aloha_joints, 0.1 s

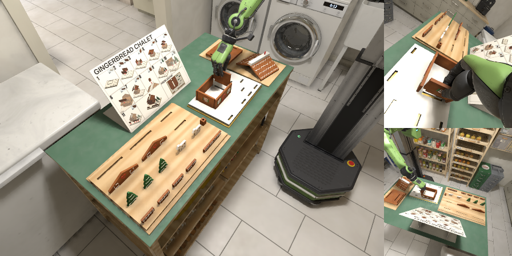R joints -57 110 73 15 114, 449 -583 116, -6 2 -100, 100 -7 -6, 3, tips 15 35 125, 23 52 125, 7 55 125, -10 44 56. Torso joints 787. Base. Camera 1231 -123 836, -48 -40 -78, -63 78 -1
[-0.995, 1.912, 1.276, 0.264, 1.984, 0.04, 0.015, 0.035, 0.125, 0.023, 0.052, 0.125, 0.007, 0.055, 0.125, -0.010, 0.044, 0.056, 0.787, 0.000, 0.000, 0.000]

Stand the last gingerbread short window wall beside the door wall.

[-0.992, 1.911, 1.274, 0.268, 1.983, 0.00, 0.017, 0.045, 0.122, 0.022, 0.045, 0.123, 0.006, 0.051, 0.124, -0.010, 0.044, 0.056, 0.781, 0.000, 0.000, 0.000]
